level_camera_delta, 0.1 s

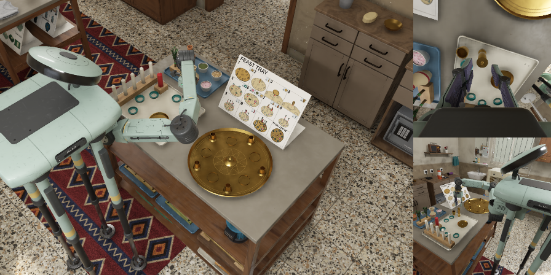R -83 1423 1408, 0 100 0, -44 0 -90, 39. Base. Camera 2377, 0 78 63, 100 -1 0

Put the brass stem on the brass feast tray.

R499515500 B500500500
